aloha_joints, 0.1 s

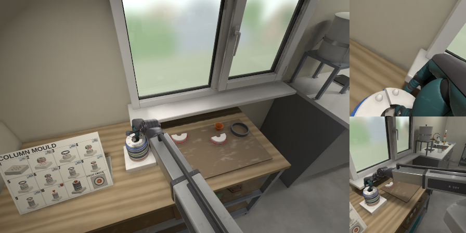R joints -51 85 182 12 -36 5, 521 663 175, -6 31 -95, 71 68 18, 5, tips 15 29 121, 16 65 123, 7 33 70, -8 28 65, -17 31 57. Torso joints 717. Base. Camera 30 207 883, 68 29 -68, 40 -92 0
[-0.889, 1.487, 0.182, 0.206, -0.637, 0.084, 0.05, 0.015, 0.029, 0.121, 0.016, 0.065, 0.123, 0.007, 0.033, 0.070, -0.008, 0.028, 0.065, -0.017, 0.031, 0.057, 0.717, 0.000, 0.000, 0.000]

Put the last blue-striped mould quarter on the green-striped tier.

[-0.888, 1.478, 0.182, 0.208, -0.629, 0.081, 0.00, 0.016, 0.039, 0.118, 0.017, 0.056, 0.121, 0.007, 0.032, 0.071, -0.008, 0.028, 0.064, -0.016, 0.031, 0.057, 0.717, 0.000, 0.000, 0.000]
